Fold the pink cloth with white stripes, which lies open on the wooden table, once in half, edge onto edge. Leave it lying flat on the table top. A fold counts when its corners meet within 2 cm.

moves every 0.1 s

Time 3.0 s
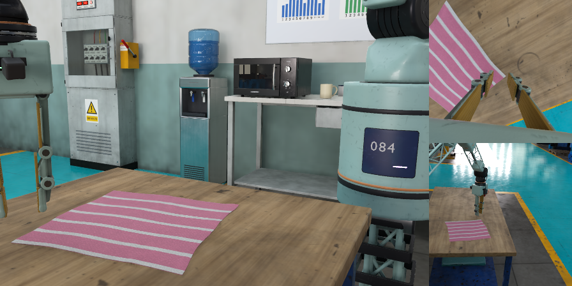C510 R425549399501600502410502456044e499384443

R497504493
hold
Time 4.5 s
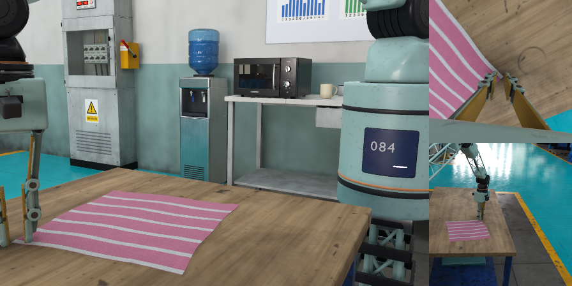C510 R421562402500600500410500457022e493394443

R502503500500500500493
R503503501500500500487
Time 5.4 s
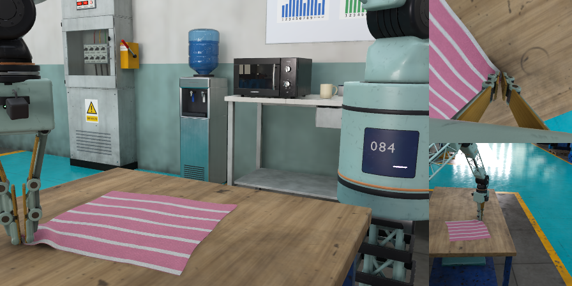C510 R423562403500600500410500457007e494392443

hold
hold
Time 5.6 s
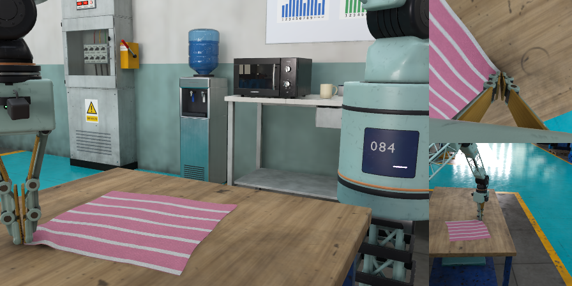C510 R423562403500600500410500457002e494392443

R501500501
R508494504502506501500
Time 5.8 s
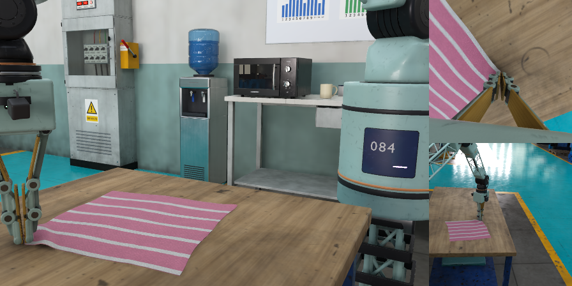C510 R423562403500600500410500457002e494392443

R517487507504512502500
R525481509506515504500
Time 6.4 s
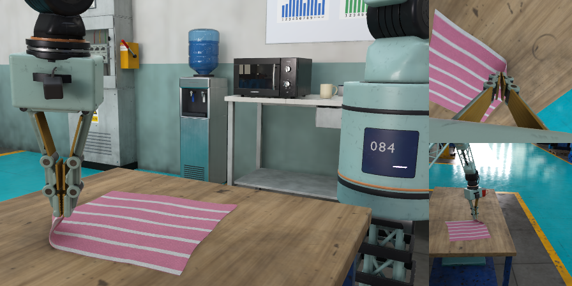C510 R440552408493599511401494492002e506376440

R537489501508518504500
R538490498507518505500
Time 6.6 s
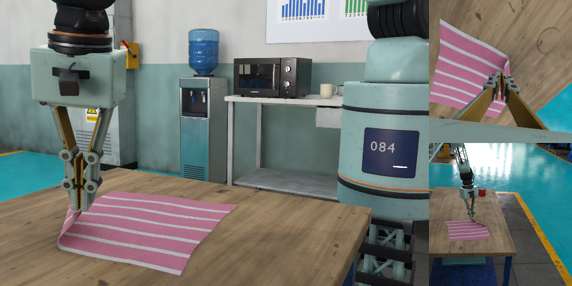C510 R448549408490598516401490504002e511372437

R538492497507518505500
R537493495506518506500
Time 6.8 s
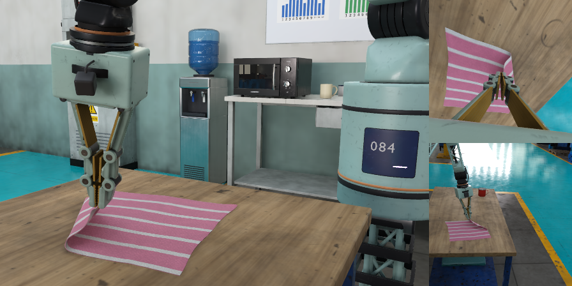C510 R456548407488597521403484517002e517369433

R536493492506518506500
R536493489506517506500
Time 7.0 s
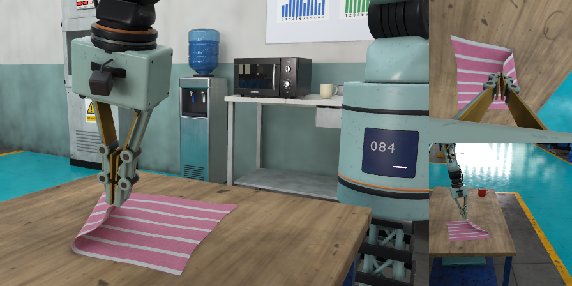C510 R463546406486596525407479529002e522367429

R535491486505517507500
R533490482505517508500
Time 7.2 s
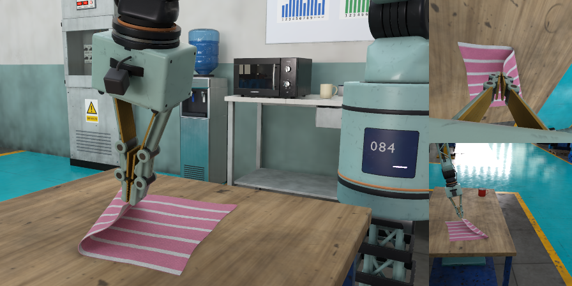C510 R471544403484594530412472539002e528366424

R530488479504517508500
R526488475504517508500
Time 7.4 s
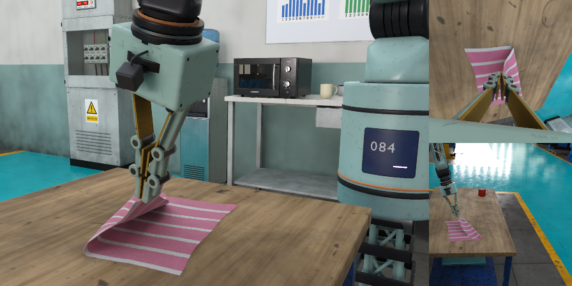C510 R477542398482592534420466549002e534365419

R522488473504517508500
R517491472504516508500
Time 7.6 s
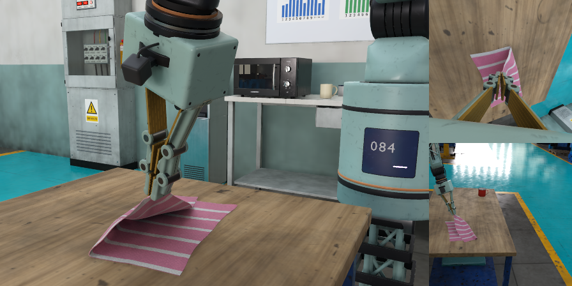C510 R481539392481590539428460557002e538366414

R513493473503514508500
R509495476502511507500
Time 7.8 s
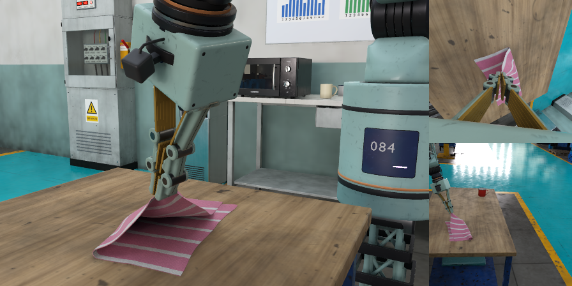C510 R484538387480588542437455563002e542368409

R506496481502508506500
R503498489
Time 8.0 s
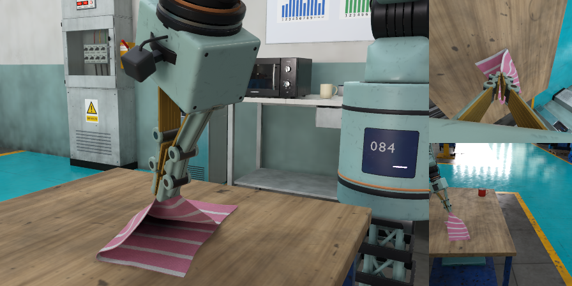C510 R485537383479587545442452565002e544370406

R501499496500501501500
hold
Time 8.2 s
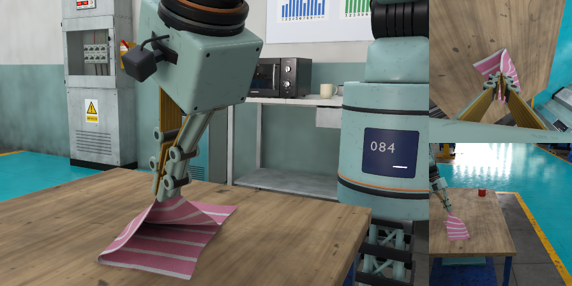C510 R485537383478587545442451565002e545371405

hold
hold
hold
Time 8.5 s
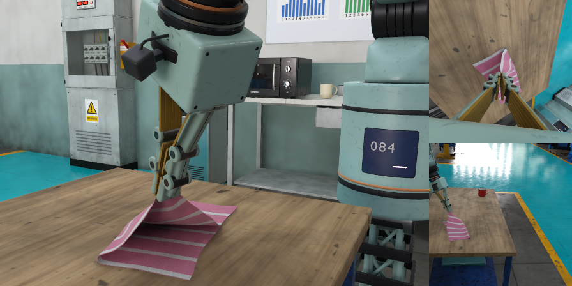C510 R485537383478587545442452566002e545370405

hold
R506508496500502502500
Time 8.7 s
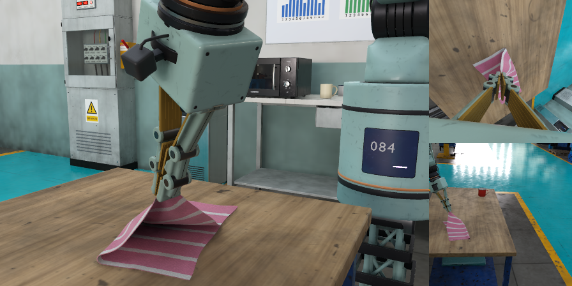C510 R485537383478587545442452566002e545370405

R512515493500503504500
R515522490501503505500
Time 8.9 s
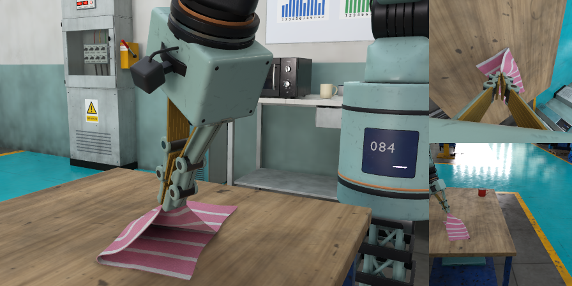C510 R488541381477586545445450567002e546372403

R514525491501504505500
R511528491501504505500
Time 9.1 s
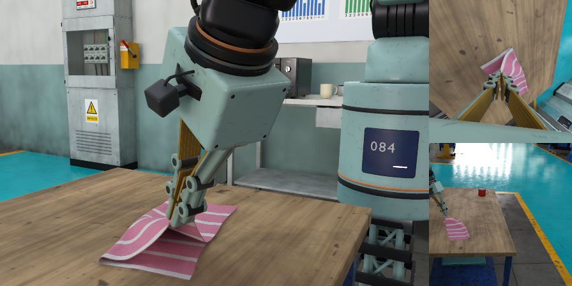C510 R491547379475585547450447568002e548377398

R508529492500504505500
R505527493500503505500
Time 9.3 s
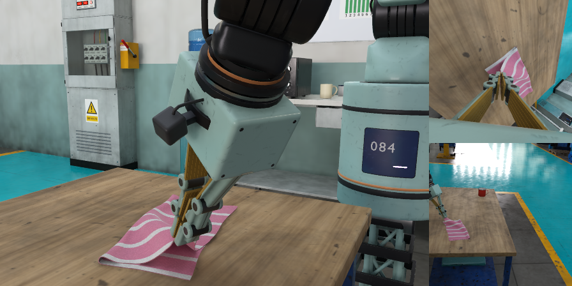C510 R493553378474583549454445569002e548383394

R504525494500503504500
R503519494499502504500
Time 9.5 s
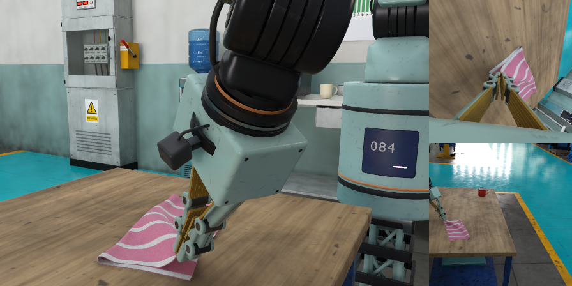C510 R493558376473582550457443570002e549388391

R502515495499502503500
R502508497
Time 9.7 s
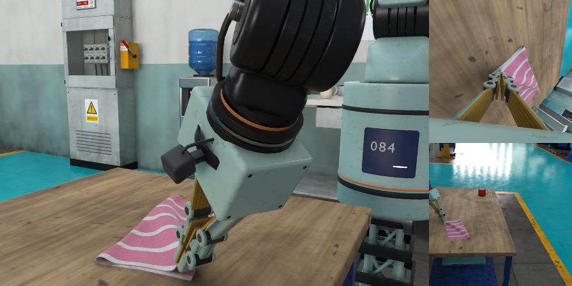C510 R494560375471582550459443571002e549391389

hold
hold
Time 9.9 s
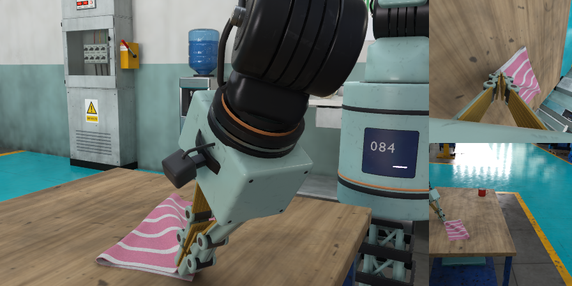C510 R494560375471582549459443571002e549392388

hold
R499499502500500500512
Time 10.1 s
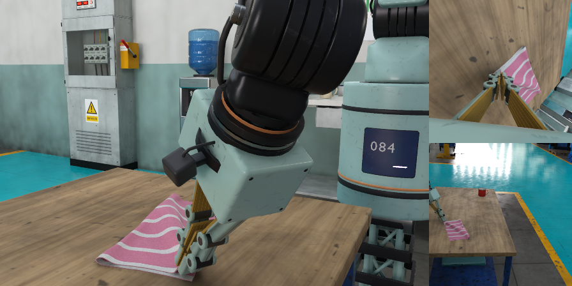C510 R494560375471582549458443571002e549391389

R497496504500500500525
R497495506495500497500
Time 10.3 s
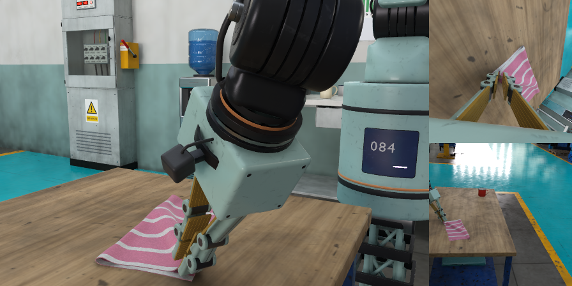C510 R493559376472583549458444571019e549390389

R497496505489500493500
R498498504485500491500
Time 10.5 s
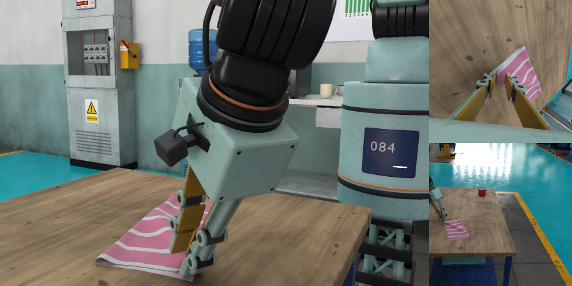C510 R493559377475586544456449574027e547386393

R499500501484500491500
R500501500484501491500
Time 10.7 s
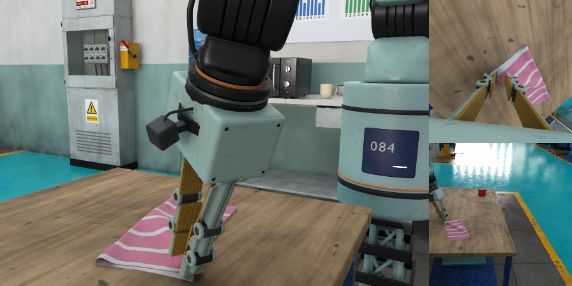C510 R493559377480592534453460579027e543380399

R500501500484501490500
R500502500484500490500
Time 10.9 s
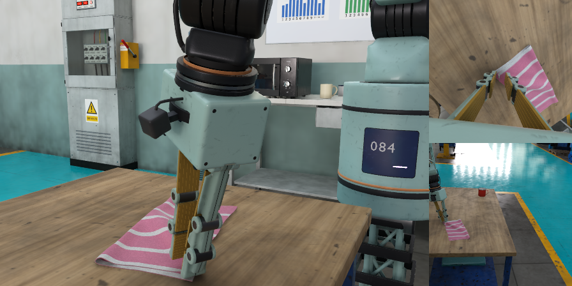C510 R493559377487597522451474584027e540376404

R500502501484500490500
R499502500484500490500
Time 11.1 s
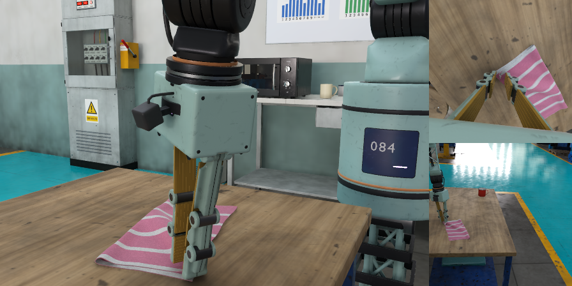C510 R493560377493599512450486585027e536373410

R499502499485500491500
R502502493490500494500
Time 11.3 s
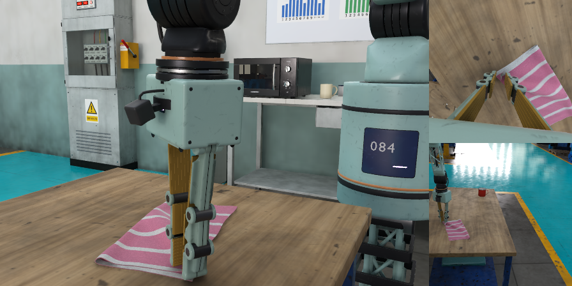C510 R493560377498600503450497586027e532371415

R507501487
R510500483498500498500
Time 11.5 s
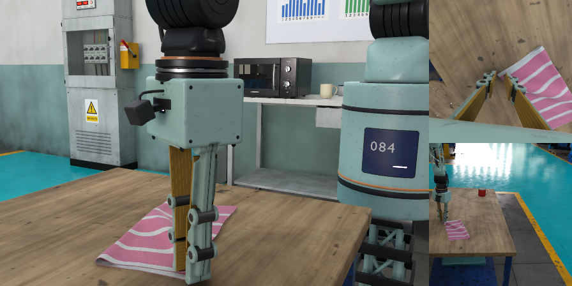C510 R495561374499600501449499586027e531371415

R509500485
R506502490
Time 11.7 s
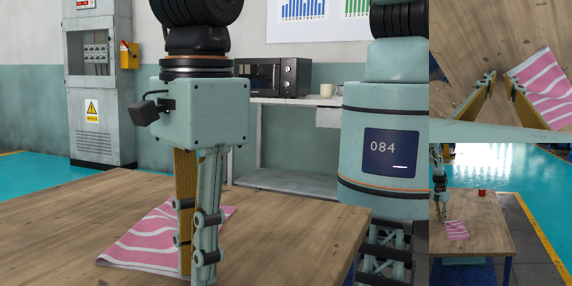C510 R496560371500600500449500586027e533372414

R503505495
hold
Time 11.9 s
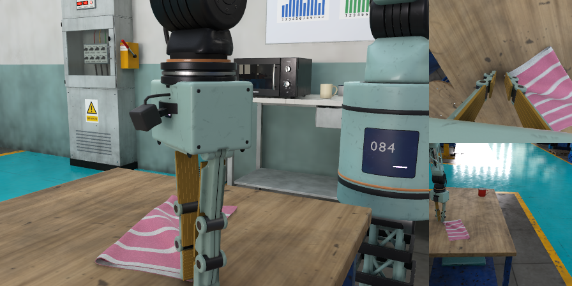C510 R497561370500600500449500586027e533373413

hold
R500495500500500500500
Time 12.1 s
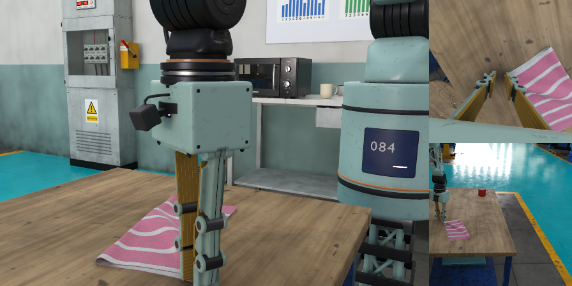C510 R497561370500600500449500586027e533373413

R500486500502501500514
R501473499504500499500
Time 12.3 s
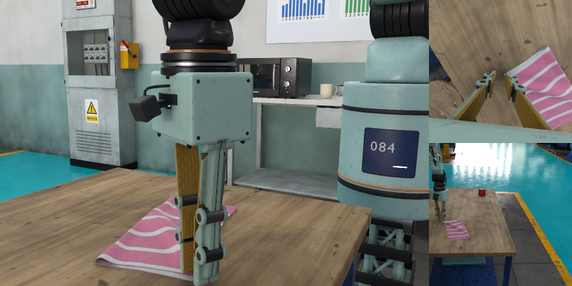C510 R497558370500600502450498587027e534371413

R502463497505500498540
R504457497506500498539
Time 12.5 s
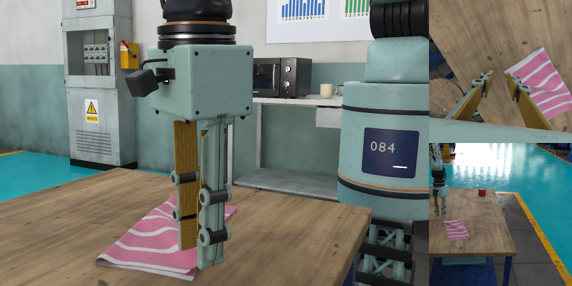C510 R497551370501600504450497586043e536367415

R506458499507500498540
R507459500507500498540
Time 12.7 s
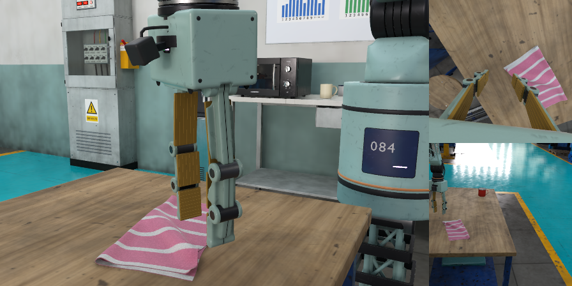C510 R499540370502600509450493586079e540362416

R508460504507500498528
R507465506506500498500
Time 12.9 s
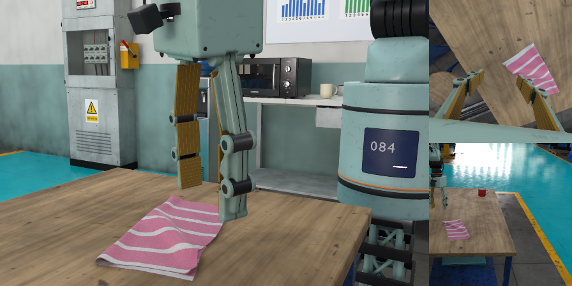C510 R500532371503599513450490586099e543358418

R507474508506500498500
R505485506
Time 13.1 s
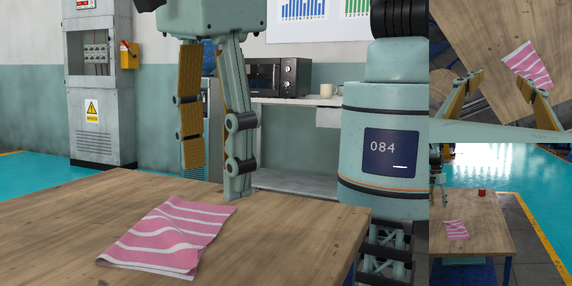C510 R501528372504599516450488586099e545355419

hold
hold
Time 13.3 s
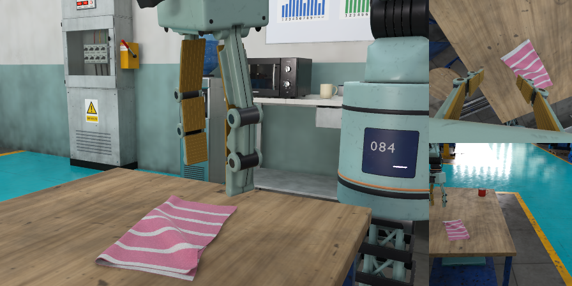C510 R502527372504598517450487585099e546354420

hold
R495502504500505500492
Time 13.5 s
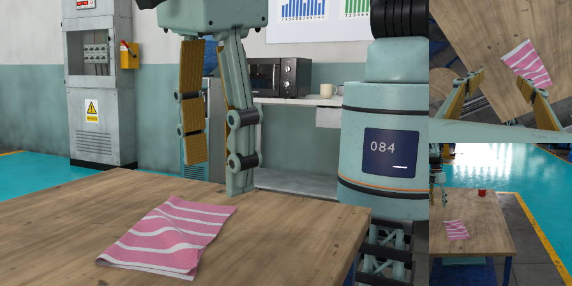C510 R502527373505598517450487586099e546355419

R489503509500511501481
R484506513499515501500
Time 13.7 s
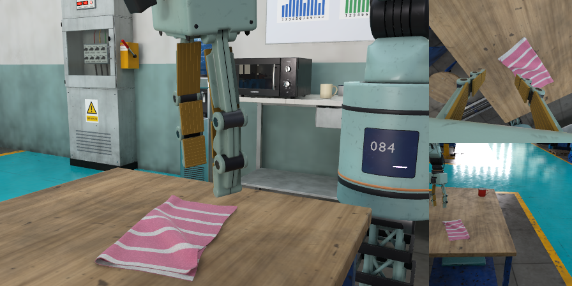C510 R499528375505598517459487590082e544355420

R483507515499517501479
R482508516499518501500
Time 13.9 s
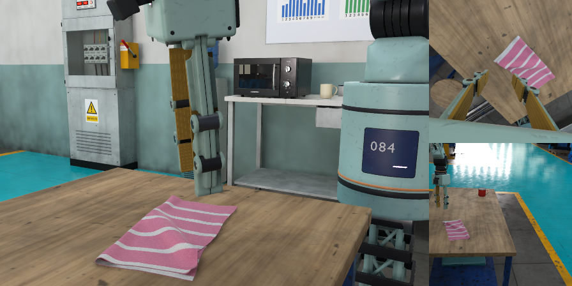C510 R495529378507599515471487595068e541356422

R482509516500519502485
R483510515500518502500
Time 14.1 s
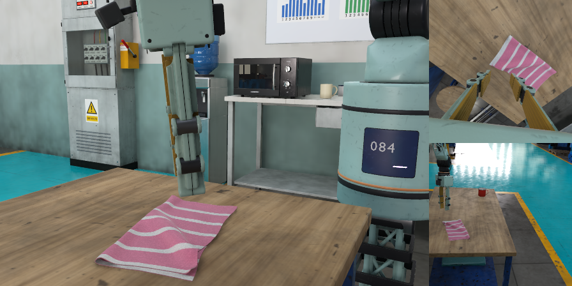C510 R491531381508599514484487598057e537357424

R483512514500518502486
R484512514500518502500
